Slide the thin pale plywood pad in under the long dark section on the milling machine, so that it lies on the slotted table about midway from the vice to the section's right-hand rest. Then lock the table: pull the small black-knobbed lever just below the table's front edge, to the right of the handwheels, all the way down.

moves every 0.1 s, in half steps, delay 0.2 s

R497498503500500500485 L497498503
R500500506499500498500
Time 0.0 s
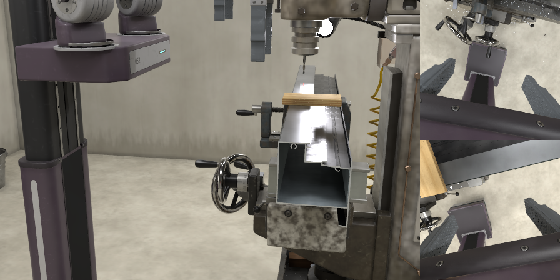C516 R526528490500600500480500402110e472447522 L511515583500600500480500402110e465432624

R501502511498502493500
R507506521497502487500
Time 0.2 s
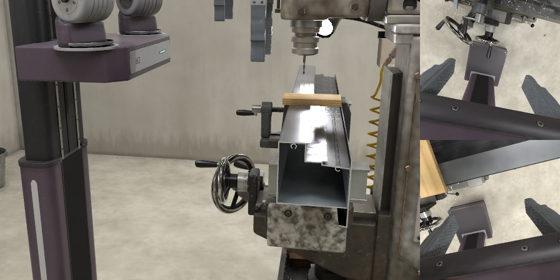C516 R526528491500600500480500402095e472447522 L511515583500600500480500402110e465432624

R514512533496504478500
R519518545493504471500
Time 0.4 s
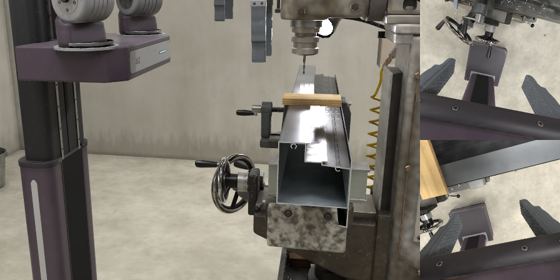C516 R527529492505600499479500402095e470445524 L511515582500600500480500402110e465432624

R523520554492506467500
R524522556492506462500
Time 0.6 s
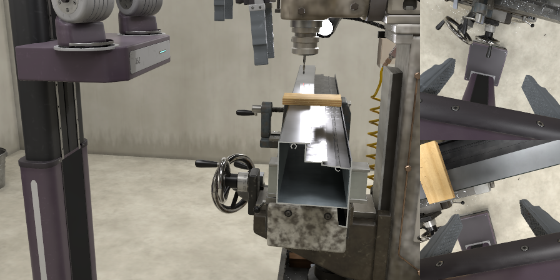C516 R529532497515599496477500403095e466441527 L511515583500600500480500402110e465432624

R526522557490506462500
R527520555490504462500
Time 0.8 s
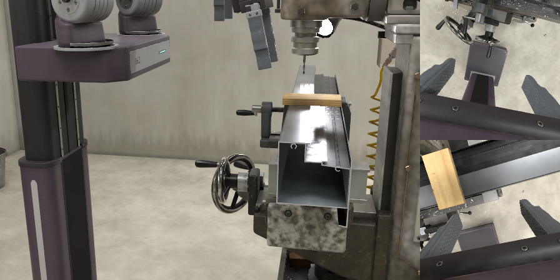C516 R532534503528596493475500403095e463438531 L511515583500600500480500402110e465432624

R525520554490504462500
R521520551491500464500
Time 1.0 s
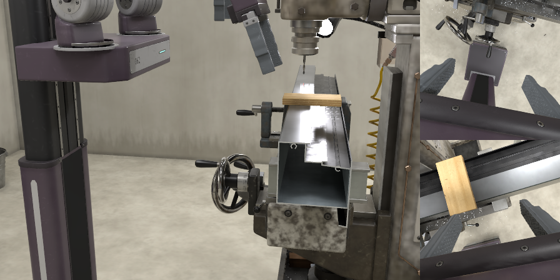C516 R535537508541591488473499404095e460436534 L511515583500600500480500402110e465432624

R520518549494494469500
R515512537494492478500
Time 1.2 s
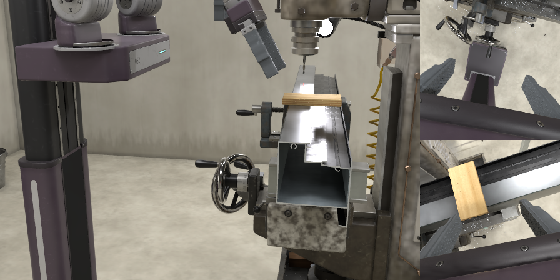C516 R538539513552584485472500404095e460436537 L511515583500600500480500402110e465432624

R511508530496488484500
R505504520498488491500
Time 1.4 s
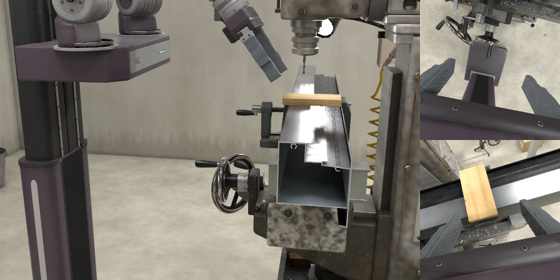C516 R539541517560579484475499403095e462436538 L511515583500600500480500402110e465432624

hold
R499498504
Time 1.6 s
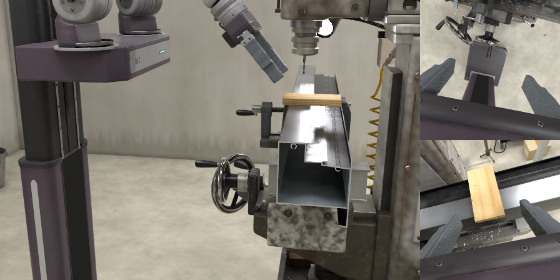C516 R540542519563576486479499402095e462437538 L511515583500600500480500402110e465432624

hold
hold
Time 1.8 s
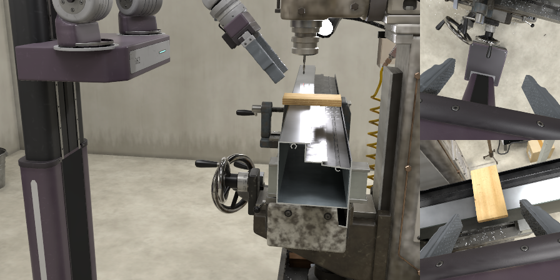C516 R540542520563576487480499402095e462437538 L511515583500600500480500402110e465432624

hold
hold
R497498503
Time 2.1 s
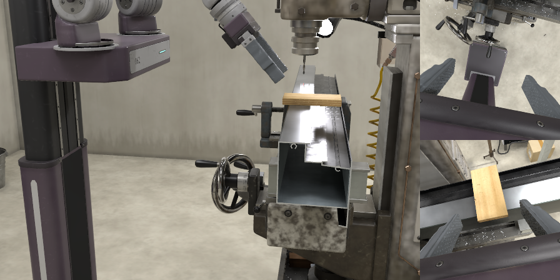C516 R540542520563576487480500402095e462437538 L511515583500600500480500402110e465432624

hold
hold
R499498502
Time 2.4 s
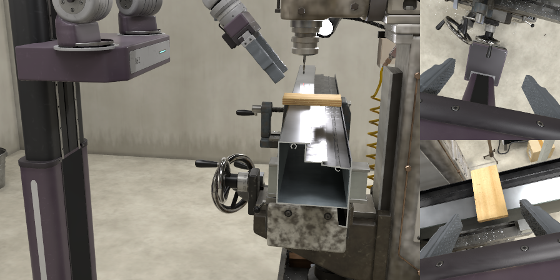C516 R540542520563576487480499402095e462437538 L511515583500600500480500402110e465432624

R502502501
R504506499
R511512497
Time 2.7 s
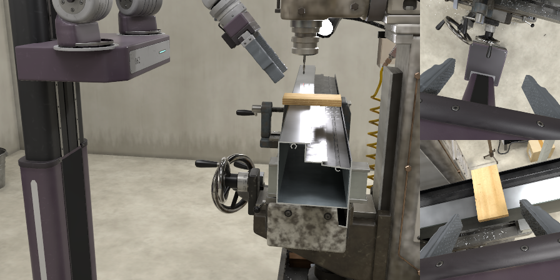C516 R540542520563576487480500402095e463437538 L511515583500600500480500402110e465432624

R518518496501500498500
R522526496
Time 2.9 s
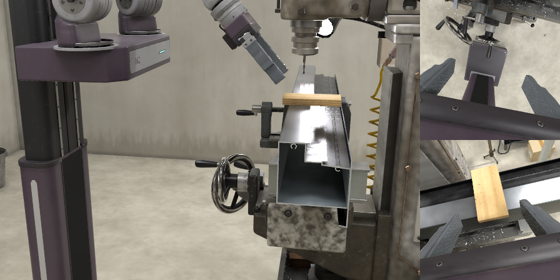C516 R541543520563576487480500402095e465438537 L511515583500600500480500402110e465432624

R524530494
R522528494
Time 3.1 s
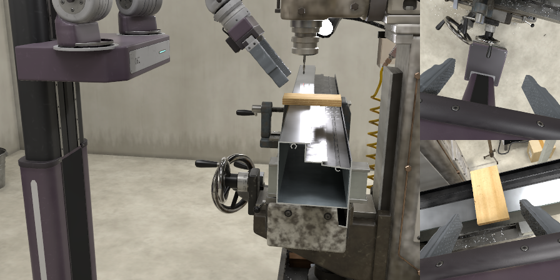C516 R544545519564576487480500402095e468440536 L511515583500600500480500402110e465432624

R518524496
R511516499501502498500
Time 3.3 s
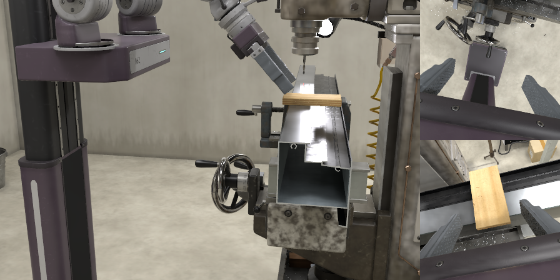C516 R546549518564576487480500402095e472443535 L511515583500600500480500402110e465432624

R506508500
R502502501500500500500
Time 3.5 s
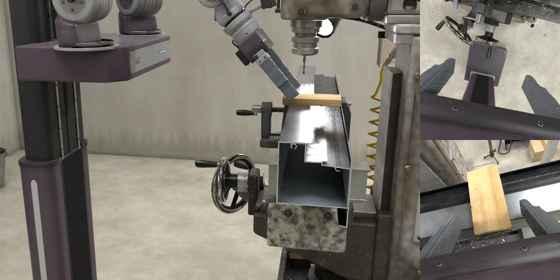C516 R548551518564576487480500402095e474445535 L511515583500600500480500402110e465432624

hold
hold
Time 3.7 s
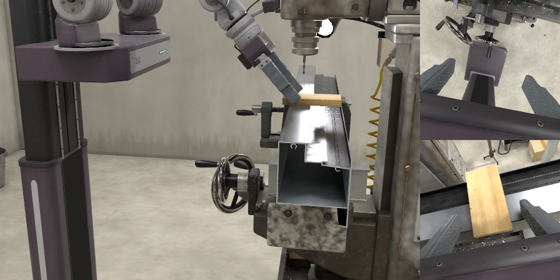C516 R549552518564576487479500402095e475445534 L511515583500600500480500402110e465432624

R498498501500500500460
R498498501500500500460
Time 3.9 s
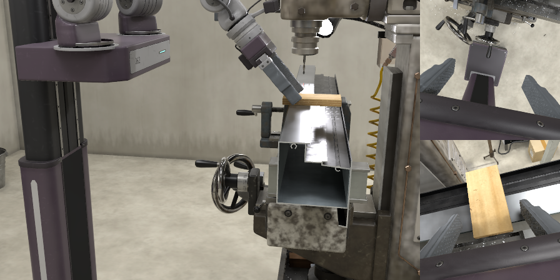C516 R549552518564576487479500402095e475445534 L511515583500600500480500402110e465432624

R498498501500500500460
R498498501500500500460
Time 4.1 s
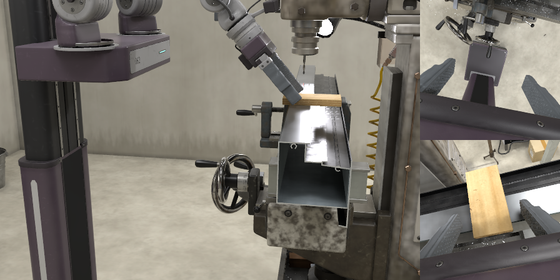C516 R549552518564576487479500402077e475445534 L511515583500600500480500402110e465432624

R498498501500500500490
R498498501500500500490
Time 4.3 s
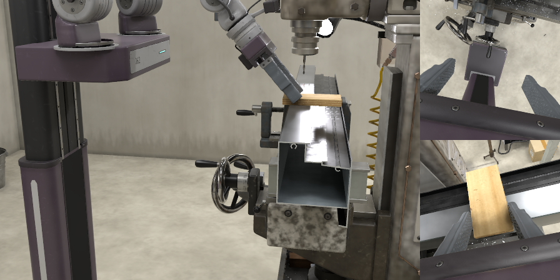C516 R549552518564576487479500402059e475445534 L511515583500600500480500402110e465432624

R498498501500500500490
hold
hold
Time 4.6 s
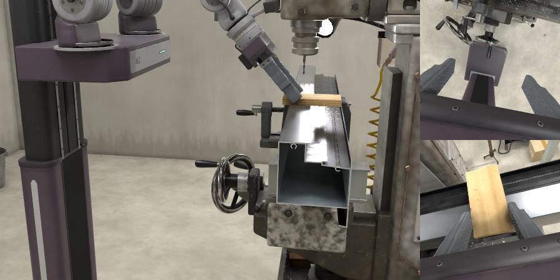C516 R549552518564576487479500402059e475445534 L511515583500600500480500402110e465432624

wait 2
R493494502
R486488505
R474482512
R457478519499500502500
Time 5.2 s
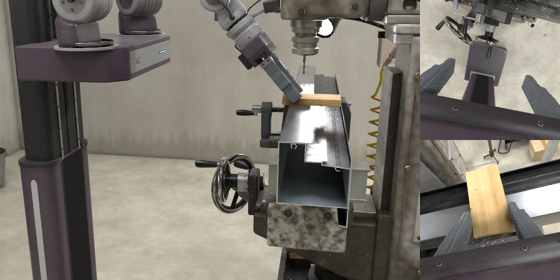C516 R548552518564576487479500402059e474444535 L511515583500600500480500402110e465432624

R437476533501500504500
R422478543502500509500
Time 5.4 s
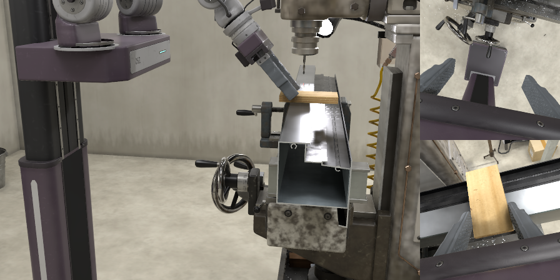C516 R545550519564576487479500402059e470441536 L511515583500600500480500402110e465432624

R417482546503500513500
R419492546504498518500
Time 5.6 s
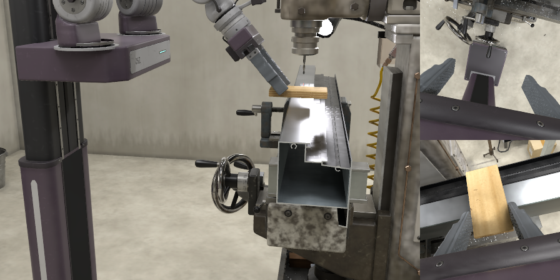C516 R538547523562577487479500402059e464437539 L511515583500600500480500402110e465432624

R434512546505500520500
R451534543505500520500 L500500500
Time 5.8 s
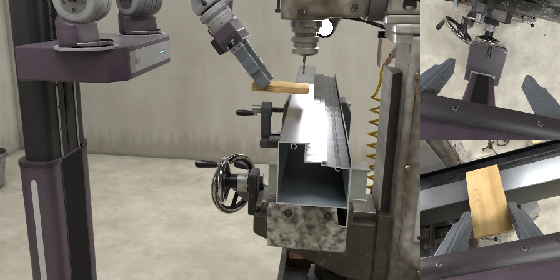C516 R529546527558580488479500402059e458434541 L511515583500600500480500402110e465432624

R475560537504500516500
R496580530503500511500
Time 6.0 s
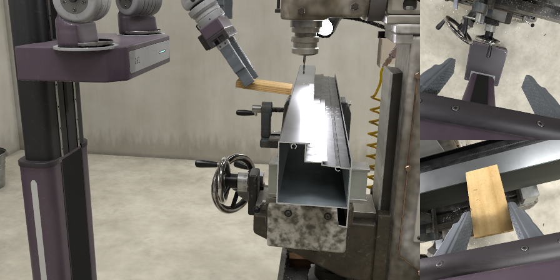C516 R523548532552585489479500402059e458434543 L510514583500600500480500402110e465432624

R507590529502498507500
R509592529
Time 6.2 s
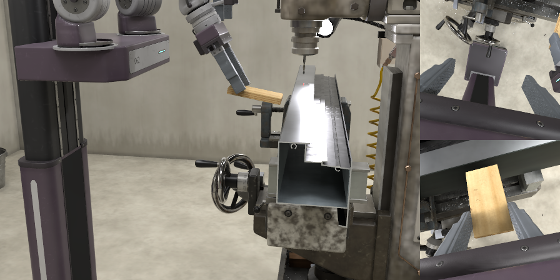C516 R521555535548587490479500402059e466438544 L510515583500600500480500402110e465432624

R509590527501500496500
R508586523500500494500
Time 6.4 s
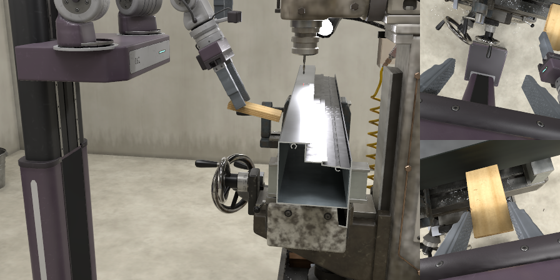C516 R522566538546589490479500402059e477445546 L511515583500600500480500402110e465432624

R516578519499500489500
R525566513497500487500
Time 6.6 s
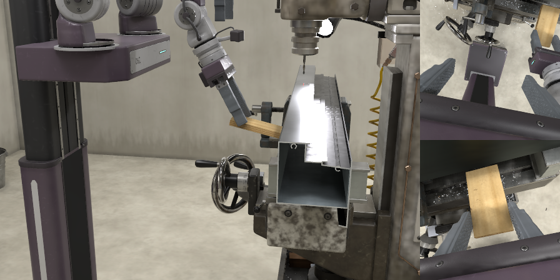C516 R523576541547588490479500402059e486454548 L511515583500600500480500402110e465432624

R536552504498500483500
R546542498497498481500
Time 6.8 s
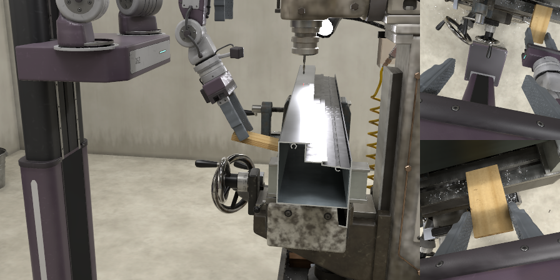C516 R525584542550586489479500402059e492464550 L511515583500600500480500402110e465432624

R549534495496498482500
R545524494496500484500
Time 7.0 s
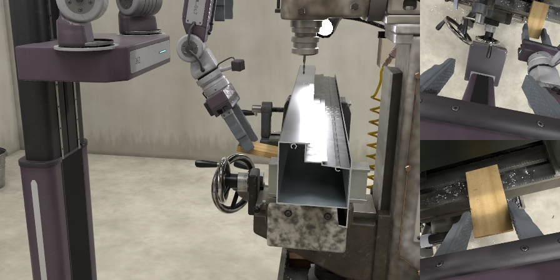C516 R529589543555583489479500402059e496471551 L511515583500600500480500402110e465432624

R533514494497500487500
R519506497498500491500
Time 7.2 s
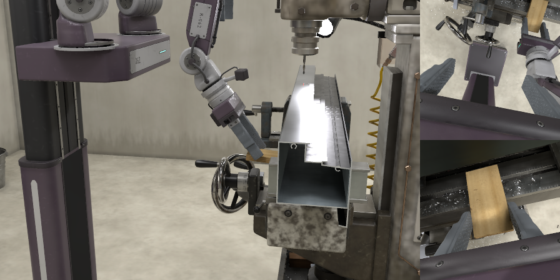C516 R535593542560579488480500402059e498477551 L511515583500600500480500402110e465432624

R509500498
R502498501501500498500
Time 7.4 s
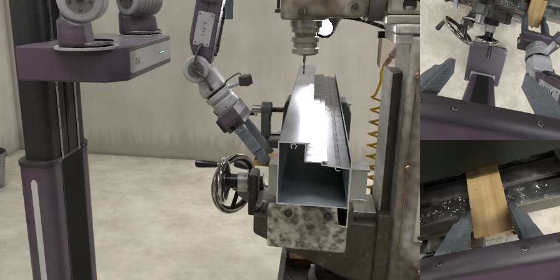C516 R538595541563577487480500402059e499479551 L511515583500600500480500402110e465432624

R500498500
hold
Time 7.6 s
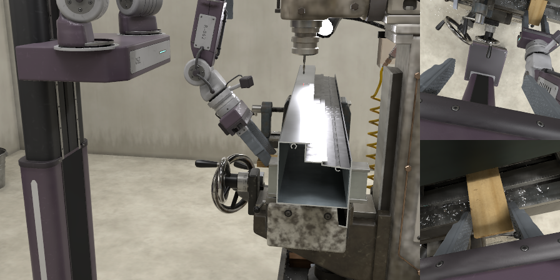C516 R539595541564576487480500402059e499479550 L511515583500600500480500402110e465432624

hold
hold
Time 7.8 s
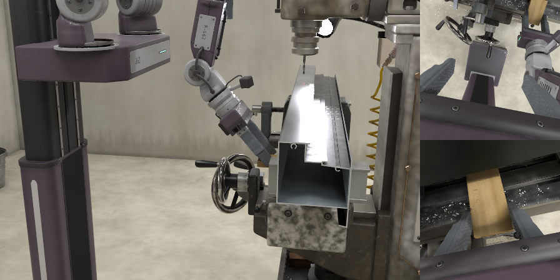C516 R539595541564576487480500402059e499480550 L511515583500600500480500402110e465432624

R504498499499500496500
R515500500500500494500
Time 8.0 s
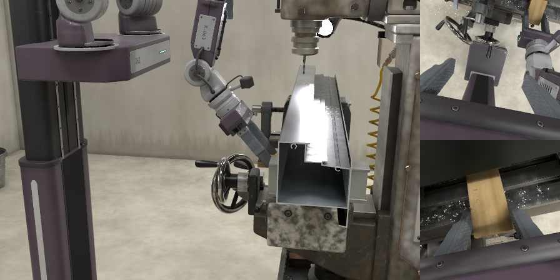C516 R539595541564576487480500402059e499480550 L511515583500600500480500402110e465432624

R526504495498502491500
R538508492497502489500
